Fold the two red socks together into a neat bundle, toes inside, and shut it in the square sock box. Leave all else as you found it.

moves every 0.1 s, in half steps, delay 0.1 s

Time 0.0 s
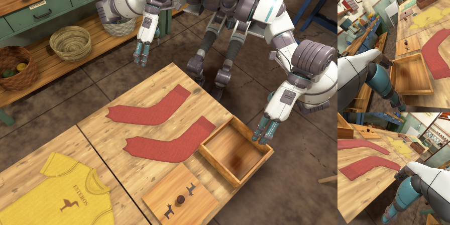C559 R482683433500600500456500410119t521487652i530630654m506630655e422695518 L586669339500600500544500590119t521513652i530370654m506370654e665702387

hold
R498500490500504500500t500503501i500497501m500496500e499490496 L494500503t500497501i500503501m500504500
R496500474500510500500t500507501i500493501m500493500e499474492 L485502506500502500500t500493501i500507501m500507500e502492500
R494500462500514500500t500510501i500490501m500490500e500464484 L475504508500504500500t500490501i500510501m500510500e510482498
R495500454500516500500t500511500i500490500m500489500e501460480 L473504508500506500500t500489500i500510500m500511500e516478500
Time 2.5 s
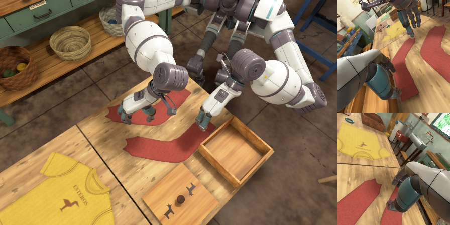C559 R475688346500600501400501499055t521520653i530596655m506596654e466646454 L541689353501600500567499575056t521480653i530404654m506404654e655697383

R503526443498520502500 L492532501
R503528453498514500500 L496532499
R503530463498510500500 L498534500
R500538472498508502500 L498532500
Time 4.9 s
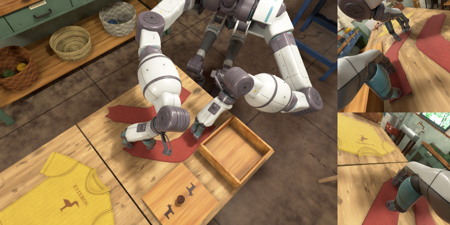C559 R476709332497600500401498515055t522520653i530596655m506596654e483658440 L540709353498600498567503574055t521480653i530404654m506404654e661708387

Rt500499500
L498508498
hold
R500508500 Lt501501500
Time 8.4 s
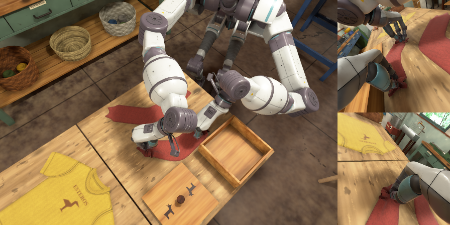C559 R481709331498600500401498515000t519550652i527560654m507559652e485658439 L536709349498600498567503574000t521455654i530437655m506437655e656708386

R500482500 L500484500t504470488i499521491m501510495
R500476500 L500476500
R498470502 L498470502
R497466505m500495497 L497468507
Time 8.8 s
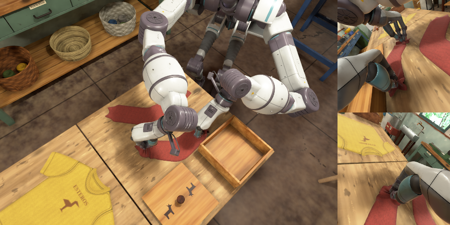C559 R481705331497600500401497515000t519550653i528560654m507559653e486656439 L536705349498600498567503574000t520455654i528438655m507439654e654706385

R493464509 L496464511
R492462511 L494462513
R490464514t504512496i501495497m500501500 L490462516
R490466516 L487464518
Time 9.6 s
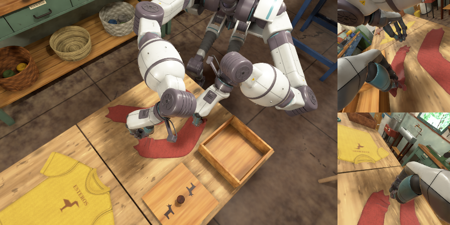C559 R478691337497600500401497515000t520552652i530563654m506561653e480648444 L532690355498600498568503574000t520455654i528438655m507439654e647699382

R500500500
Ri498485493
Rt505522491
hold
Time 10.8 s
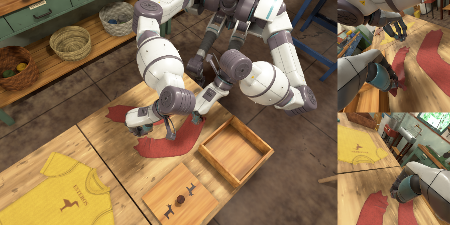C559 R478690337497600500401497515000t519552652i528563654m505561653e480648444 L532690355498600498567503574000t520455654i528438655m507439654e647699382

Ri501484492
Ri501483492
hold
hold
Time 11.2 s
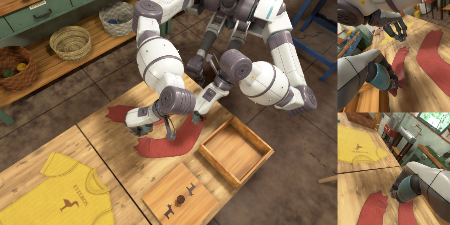C559 R478690337497600500401497515000t518552652i526563654m505561653e480648444 L532690355498600498567503574000t520455654i528438655m507439654e647699382

hold
Ri503483493
hold
hold
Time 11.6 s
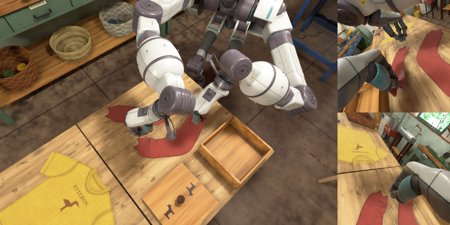C559 R478690337497600500401497515000t520553652i530563654m505561653e480648444 L532690355498600498567503574000t520455654i528438655m507439654e647699382

hold
hold
hold
Ri497485493
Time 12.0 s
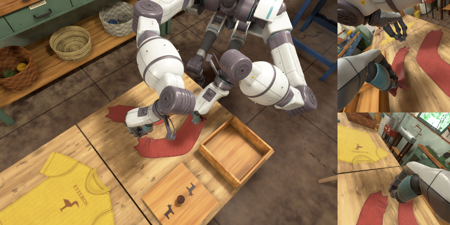C559 R478690337497600500401497515000t520553652i532562654m505561653e480648444 L532690355498600498567503574000t520455654i528438655m507439654e647699382

hold
hold
hold
hold
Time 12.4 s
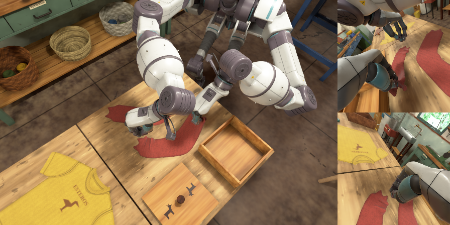C559 R478690337497600500401497515000t519553652i528563654m505561653e480648444 L532690355498600498567503574000t520455654i528438655m507439654e647699382

hold
hold
hold
hold
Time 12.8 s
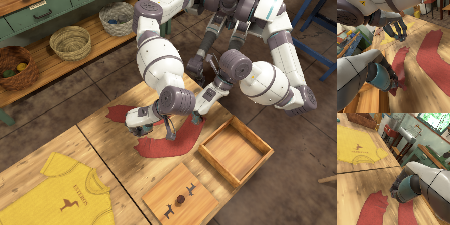C559 R478690337497600500401497515000t519553652i528563654m505561653e480648444 L532690355498600498567503574000t520455654i528438655m507439654e647699382

hold
hold
hold
hold
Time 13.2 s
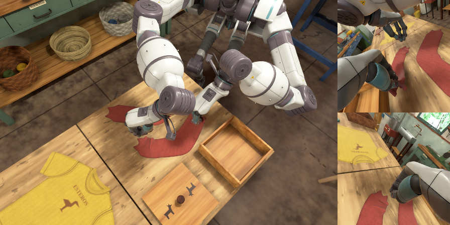C559 R478691337497600500401497515000t519553652i528563654m505561653e480648444 L532690355498600498567503574000t520455654i528438655m507439654e647699382

hold
hold
hold
hold
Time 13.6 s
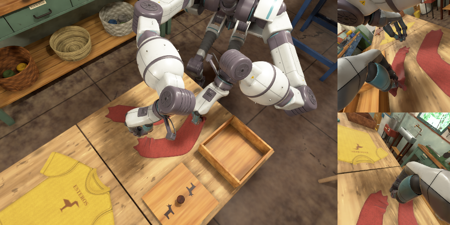C559 R478690337497600500401497515000t519553652i528563654m505561653e480648444 L532690355498600498567503574000t520455654i528438655m507439654e647699382

hold
hold
hold
hold
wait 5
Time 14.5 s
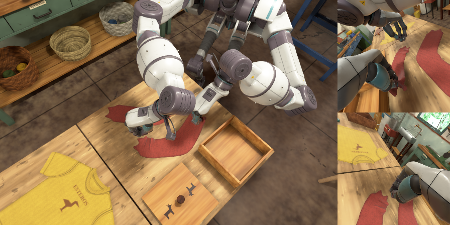C559 R478691337497600500401497515000t519553652i528563654m505561653e480648444 L532690355498600498567503574000t520455654i528438655m507439654e647699382

hold
hold
hold
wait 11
R506502499500498500500t505517493i501488495m501499499 L500502500498500502500
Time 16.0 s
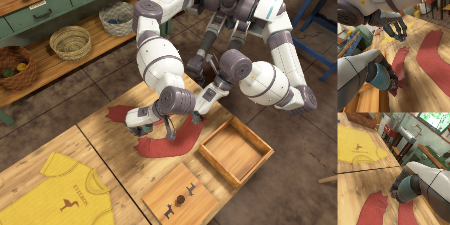C559 R478691337497600500401497515000t519553652i528563654m505561653e480648444 L532690355498600498567503574000t520455654i528438655m507439654e647699382

R510504497t503494500i501512502m500512502 L500506502497498505500
R514508496500498500500t503474503i501530502m500536505 L503508504495498505500
R516510496500496500500t503467503i501539501m499541504 L501508506493500505500
R518512497t500468501i501526499m500527499 L499510506493500505500e519508503
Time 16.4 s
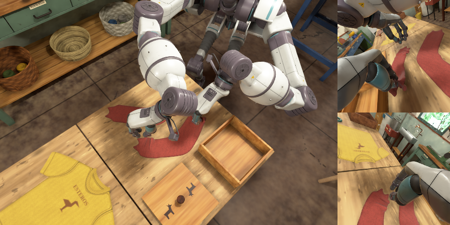C559 R480692336497600500401497513037t522533654i529589656m505592657e481649443 L532692356495600494567508574000t520455654i528438655m507439654e649702383

R518514497500496500500t499481499i500512498 L499512506493498507500
R517518495i500503499m501502498 L501514506493498507500
R517518493500496500500 L501516506491498507500
R516520496t500499500 L499516506491498507500
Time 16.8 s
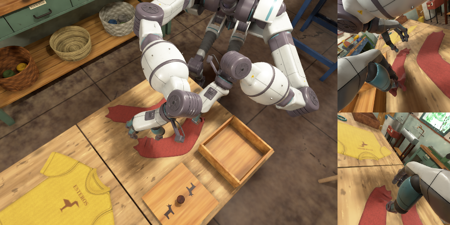C559 R484695335497600500401497510066t521515653i530601655m506602655e482650443 L532694357490599488565516574000t520455654i528438655m507439654e653705384

R514518496500498500500 L499514506491498507500
R510518497500498500500 L499514506491498509500
R510520497500498500500 L501514508491498509500
R508522499500498500500 L501514506493498507500
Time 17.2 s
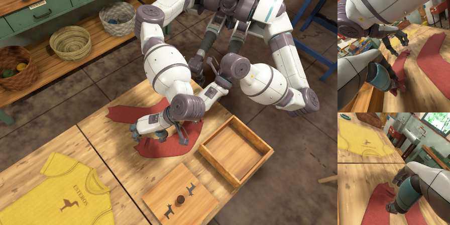C559 R487700334497600500400497509067t521514653i530601655m506602655e482652442 L532697358484597481563525574000t520455654i528438655m507439654e657709386

R508522497 L499514506493498507500
R504520497500498500500 L499512504493498505500
R504518497 L499512506493500505500
R502516500 L501508504495500505500
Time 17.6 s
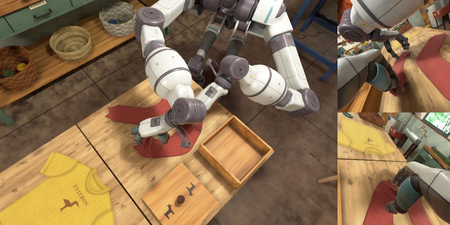C559 R488704334497600500400497507067t521514653i530601655m506602655e482655441 L531700359480595476561531573000t520455654i528438655m507439654e660712388

R502512500 L500508502497498505500
R502506500 L500506502
R500502500 L500502502498500500500
L500500500
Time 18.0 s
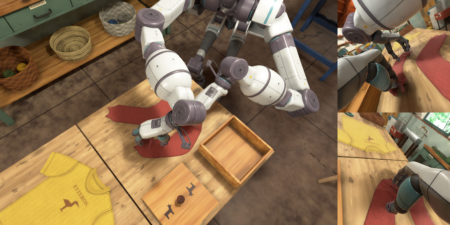C559 R488706334497600500400497507067t521514653i530601655m506602655e482656441 L531701359478594474560534573000t520455654i528438655m507439654e661714389

hold
hold
hold
R500502500
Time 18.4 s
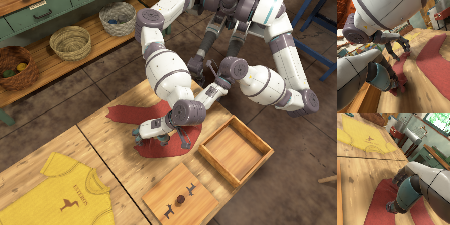C559 R488706334497600500400497507067t521514653i530601655m506602655e482656441 L531701359478594474560534573000t520455654i528438655m507439654e661714389

R500504500
R500506500
R500508500
R500508500
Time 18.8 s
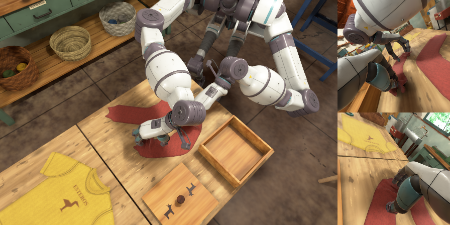C559 R488707334497600500400497507067t521514653i530601655m506602655e482656441 L531701359478594474560534573000t520455654i528438655m507439654e661714389

R500508500
R500508500
R498508500
R498508500
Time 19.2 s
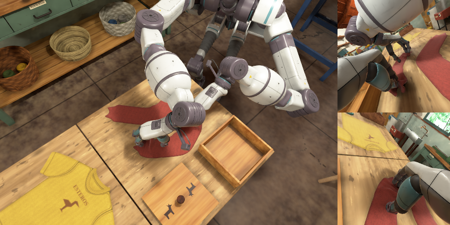C559 R488709334497600500400497507067t521514653i530601655m506602655e481657441 L531701359478594474560534573000t520455654i528438655m507439654e661714389

R500508500
R500508500
R500510500t501500500
hold
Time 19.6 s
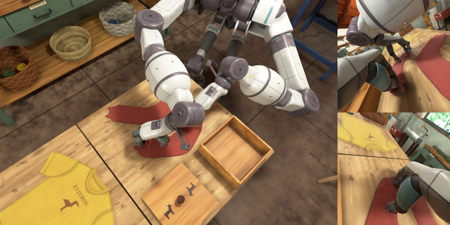C559 R488709334497600500400497507067t521514653i530601655m506602655e481657441 L531701360478594474560534573000t520455654i528438655m507439654e661714389

hold
hold
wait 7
Rt501499501
hold
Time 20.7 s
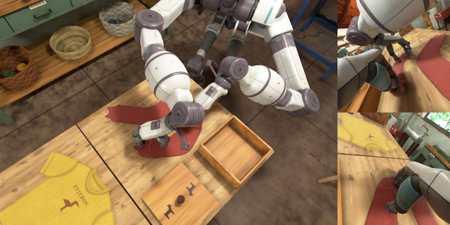C559 R488709334498600500400498507067t521514653i530601655m506602655e481657441 L531701359478594474560534573000t520455654i528438655m507439654e661714389

hold
hold
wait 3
Rt500499500
hold
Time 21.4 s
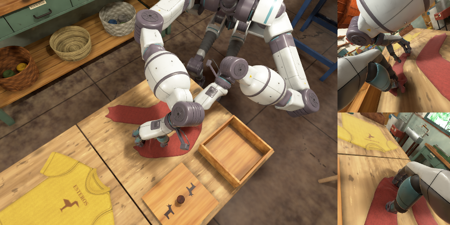C559 R488709334498600500400498507067t521514654i530601655m506602655e481657441 L531701360478594474560534573000t520455654i528438655m507439654e661714389

Rt500499499
hold
hold
Rt501499500
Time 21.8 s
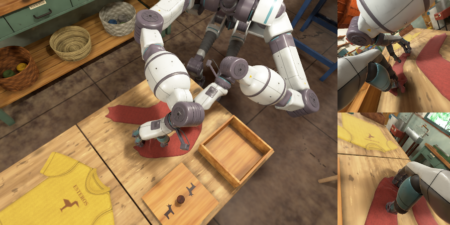C559 R488709334498600500400498507067t521514653i530601655m506602655e481657441 L531701359478594474560534573000t520455654i528438655m507439654e661714389

hold
hold
hold
hold
Rt501499501
